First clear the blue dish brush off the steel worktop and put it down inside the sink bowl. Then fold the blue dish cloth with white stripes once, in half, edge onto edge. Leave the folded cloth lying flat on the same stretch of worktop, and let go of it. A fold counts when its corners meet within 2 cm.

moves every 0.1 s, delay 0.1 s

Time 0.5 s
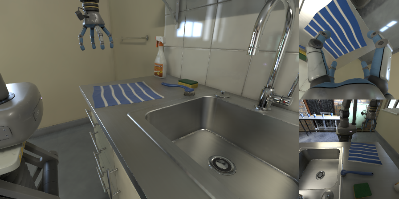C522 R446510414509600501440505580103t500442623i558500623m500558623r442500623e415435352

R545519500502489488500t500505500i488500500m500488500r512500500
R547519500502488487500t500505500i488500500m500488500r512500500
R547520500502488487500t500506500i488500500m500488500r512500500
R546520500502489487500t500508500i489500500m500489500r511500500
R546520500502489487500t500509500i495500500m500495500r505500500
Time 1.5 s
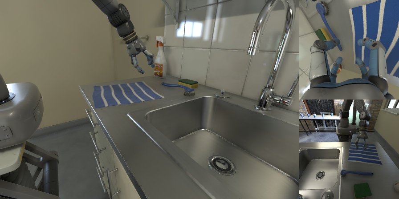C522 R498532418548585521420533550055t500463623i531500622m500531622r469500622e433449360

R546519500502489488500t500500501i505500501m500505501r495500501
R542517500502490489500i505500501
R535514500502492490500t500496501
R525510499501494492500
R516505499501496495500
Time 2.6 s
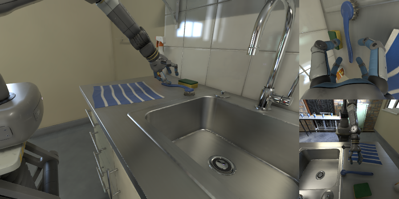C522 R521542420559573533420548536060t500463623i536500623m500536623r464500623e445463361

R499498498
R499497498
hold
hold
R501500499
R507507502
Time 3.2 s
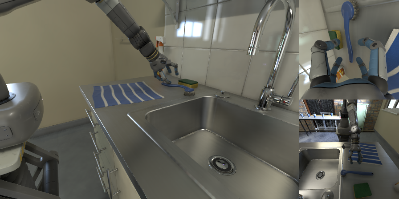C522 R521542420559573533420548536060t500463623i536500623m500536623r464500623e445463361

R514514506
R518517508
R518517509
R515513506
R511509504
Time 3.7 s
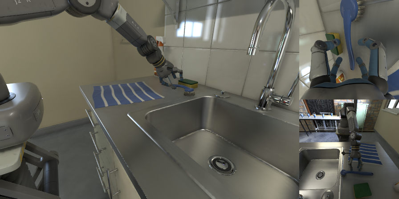C522 R529550424559574533420548536060t500463623i536500623m500536623r464500623e450475363

R508508503
R506507502
R504503501
R501500499
hold
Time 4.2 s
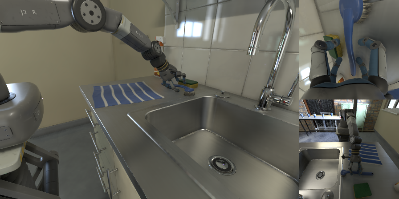C522 R532554426559573533420548536060t500463623i536500623m500536623r464500623e452485364

hold
Rt500505500i495500500m500495500r505500500
hold
Rt500505500i495500500
Rt500505500i495500500m500495500r505500500
Rt500505500i495500500m500495500r505500500
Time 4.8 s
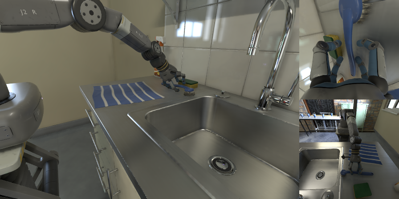C522 R532554426559573533420548536051t500468623i532500623m500532623r468500623e452485364

Rt500505500i495500500
Rt500505500i495500500m500495500r505500500
Rt500505500i495500500m500495500r505500500
Rt500505500i495500500
Rt500505500i495500500m500495500r505500500
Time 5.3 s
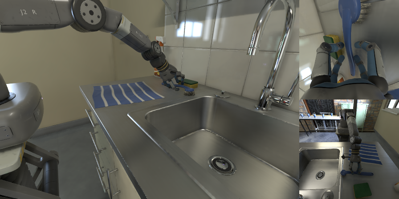C522 R532554426559573533420548536036t500476623i525500623m500525623r475500623e452485364

Rt500505500i495500500m500495500r505500500
Rt500500499i495500500m500499500r505500500
Rt500499500i495500500m500501500r505500500
Ri495500500r505500500
Ri494500500r505500500
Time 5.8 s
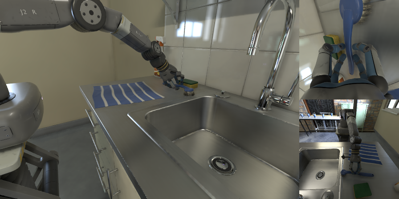C522 R532554426559573533420548536032t500478623i519500623m500523624r481500623e452485364

Ri494500500r505500500
Ri499500500r505500500
Rt500507498i492500496m500491497r508500496
Rt500512495i484500491m500483493r516500491
Rt500516492i477500486m500477489r522500486
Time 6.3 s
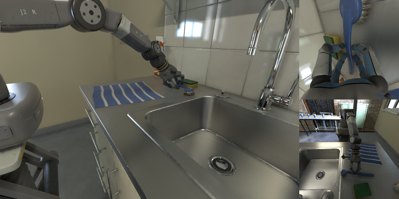C522 R532554426559573533420548536031t500478624i516500624m500523623r485500624e452485364

Ri477500486m500481491r523500486
Rt500509496i483500490m500486494r519500489
Rt500511495i481500489m500484492r520500488
Rt500513494i479500487m500482490r522500486
Rt500514492i477500485m500479488r524500484
R499497498
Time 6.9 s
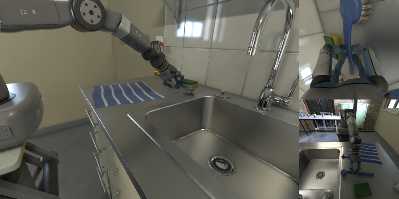C522 R532554426559573533420548536023t500482622i513500623m500519622r485500624e452485364

R497488496
R496476492t500513493m500480489
R496467483t500510496i481500489m500485493r521500487
R498465472500502501500t500508497i484500491m500488495r519500489
R502475461499504503500t500510495i481500489m500486493r522500486
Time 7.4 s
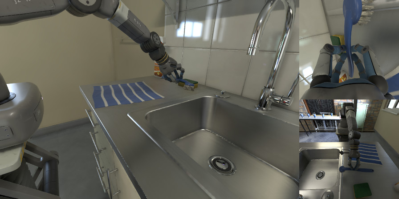C522 R531542419559573533420548537020t500483622i513500622m500517621r485500624e450470360

R507487453499505504500t500512494i479500487m500484492r524500485
R509495450499506503500t500512493i478500486m500483491r525500484
R510498449499506503500
R510498449499506504500r525500483
R510498449498506504500
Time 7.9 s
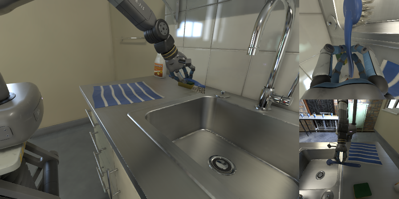C522 R537539396558577526422544544019t500484621i513500622m500517621r485500624e452461351

R510498450498506503500
R509499450499506503500
R510498449499506503500
R510499449499505503500
R510501450499506504500
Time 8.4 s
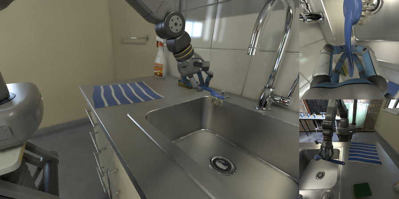C522 R543539368555581518424540551019t500484621i513500622m500517621r485500624e455458339

R509506451498506504500
R508518457498505503500
R507529465499504502500
R504540478
R501546489500501500500
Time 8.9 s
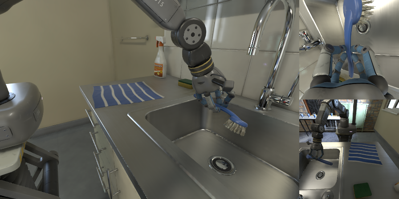C522 R549549346552585511426537557019t500484621i513500622m500517621r485500624e461463330

R500549496
R499549499
R499549500
R499548499
R498544499
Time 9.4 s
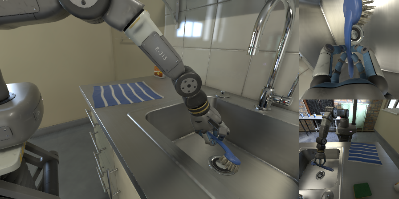C522 R549577345551585511427537557019t500484621i513500622m500517621r485500624e468482329

R499537500
R499526500
R499515500
R499506499
hold
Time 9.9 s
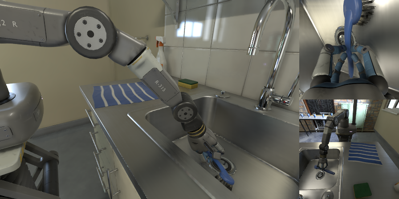C522 R549593345552585511427537557019t500484621i513500622m500516621r485500624e468499329

hold
Rm499484492
R499499500
R499501500
R499503500
R499503499
R499503499i479499487m499484492r526499482
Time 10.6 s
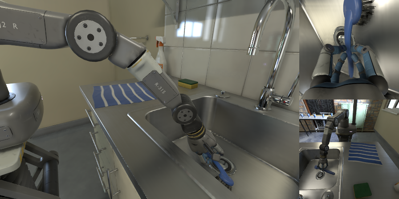C522 R549594345552585511427537557019t500484621i513500622m500517621r485500624e468501329

R499504499
R499505499
R499498499
Ri479499487m499483491r525499482
R500498500
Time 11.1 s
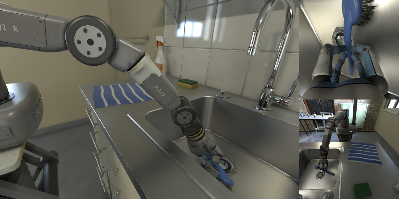C522 R549595344552585511427538557020t500484621i512500622m500517621r485500624e468502329

Ri479499487m499483491r525499482
Ri479499487m499483491r525499482
Ri479499487m499483491r525499482
Rt500508497i486499493m499489495r518499490
Rt500502499i496500498m500497499r504500498
Rt500498500i501500500m500502500r498500500
Rt500497500i503500500m500504500r496500500
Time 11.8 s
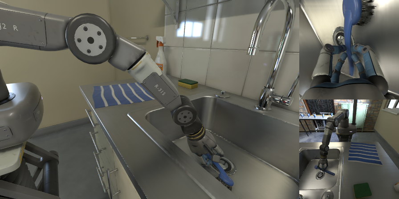C522 R549595344552585511427537557021t500483621i514500622m500517622r485500623e468502329

Rt500493500i509500500m500507500r490500500
Rt500478501i525500500m500520502r477500500
Rt500467502i536500500m500531502r468500500
Rt500462501i540500500m500539501r462500499
Rt500466501i536500501m500538500r464500500
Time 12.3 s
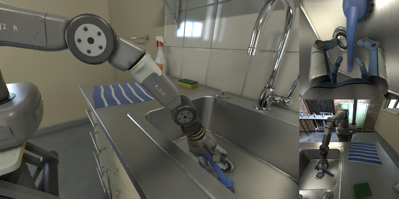C522 R549595345552585511427537557083t500450624i547500624m500546624r454500624e468502329

Rt500478500i526500500r473500499
Rt500489499i514500499
Rt500496499
Ri502500499
Rt500500499i502500499m500501500
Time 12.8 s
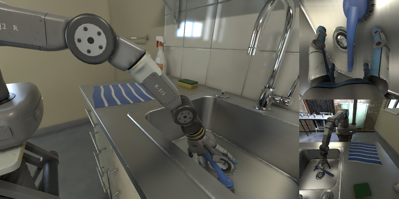C522 R549595345552585511427537557126t500427623i572500624m500572623r427500623e468502329

R497496499
R491486498
R486476497
R484470497
R485466498500501501500i499500500
